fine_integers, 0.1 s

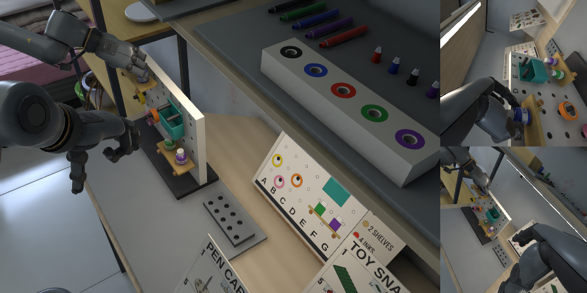R 492 -261 434, 0 0 -100, 87 50 0, 96, tips 17 -13 122, 29 105 124, 6 107 125, -13 40 67. L 673 162 287, 61 19 -77, -48 86 -17, 13, tips 17 -26 124, 25 -66 125, 6 -45 64, -14 -42 56. Camera 476 -727 921, 30 62 -73, 90 -44 0
49168,-26059,43413,15685,27216,-14,9600,1694,-1268,12168,2892,10467,12395,560,10687,12477,-1310,4028,6687,67280,16225,28684,-6894,23507,139,1276,1674,-2586,12362,2519,-6550,12470,560,-4474,6366,-1352,-4246,5638

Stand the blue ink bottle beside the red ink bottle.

49162,-26061,43415,15685,27217,-13,9600,1705,-1258,12172,2948,10691,12291,560,10688,12475,-1328,4026,6696,67268,16234,28699,-6896,23506,143,1099,1674,-2486,12362,2519,-6650,12470,560,-4495,6415,-1337,-4210,5672
